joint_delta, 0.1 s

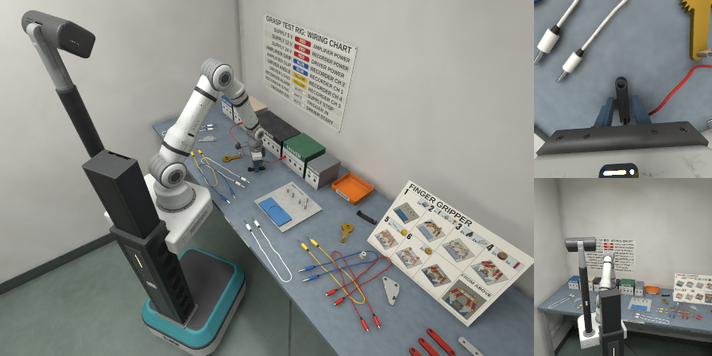R joints 23 37 120 0 23 32, 473 -178 15, 0 0 -100, 83 56 0, 32. Torso joints 519. Base. Camera -568 -684 1015, 67 29 -68, 40 -92 1

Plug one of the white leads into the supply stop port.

R495477505491514513496 B500500500
